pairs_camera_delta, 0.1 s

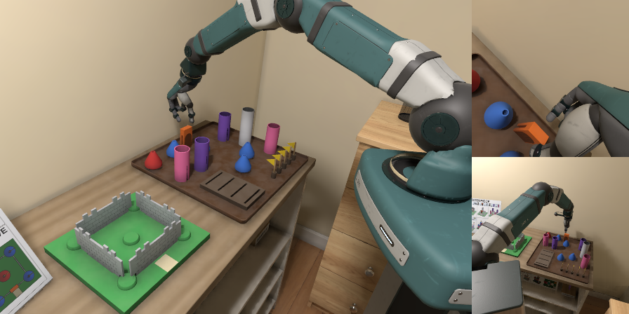R -167 -126 1046, 19 87 46, -82 -12 56, 25, tips 15 19 124, 15 75 126, 6 44 74. Base. Camera 557, 9 -86 -51

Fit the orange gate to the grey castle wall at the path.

position x=+3 y=-3 z=+8 rotation rx=+0.7 ry=+0.0 rz=+0.1 grip=+1 thumb thumb_x=+0 thumb_y=+0 thumb_z=+0 index index_x=+0 index_y=+1 index_z=+0 middle middle_x=+0 middle_y=+0 middle_z=+1 | base forward=+0 left=+0 turn_left=+0.0
